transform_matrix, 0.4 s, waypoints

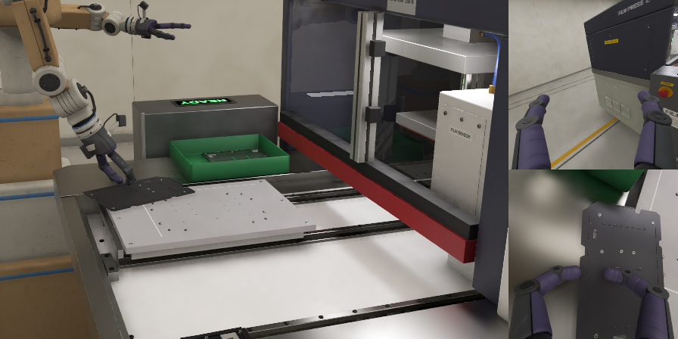R 199 -509 808, 49 0 -87, 31 -93 17, 29, tips 0 -25 132, 0 21 131. L 525 301 1046, 82 -56 -7, -57 -81 -14, 126, tips 0 75 146, 0 -74 147. Camera -52 -2066 1340, 32 90 -30, 94 -33 1
right matrix: 0.813 0.312 0.491 0.199 0.357 -0.934 0.002 -0.509 0.459 0.174 -0.871 0.808; gripper: 0.029; thumb: 0.000 -0.025 0.132; index: 0.000 0.021 0.131
left matrix: -0.018 -0.569 0.822 0.525 -0.152 -0.811 -0.565 0.301 0.988 -0.135 -0.072 1.046; gripper: 0.126; thumb: 0.000 0.075 0.146; index: 0.000 -0.074 0.147

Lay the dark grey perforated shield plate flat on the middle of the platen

right matrix: 0.803 0.308 0.510 0.203 0.380 -0.924 -0.040 -0.516 0.459 0.226 -0.859 0.848; gripper: 0.014; thumb: 0.000 -0.018 0.129
left matrix: -0.018 -0.569 0.822 0.525 -0.152 -0.811 -0.564 0.301 0.988 -0.136 -0.072 1.047
